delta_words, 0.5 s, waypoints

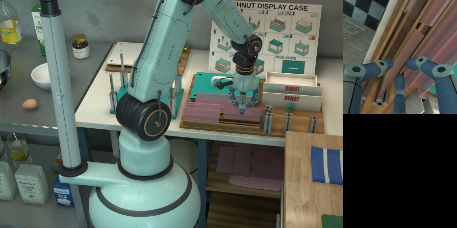R 213 1010 1325, 0 100 -1, 19 0 98, 25, tips 0 -20 146, 18 10 146, -18 10 147. Base. Camera 1088, -2 61 79, 100 3 0

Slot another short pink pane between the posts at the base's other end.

R down 4 tipaway 0 close 9t500504500i496498500m505497499 B500500500
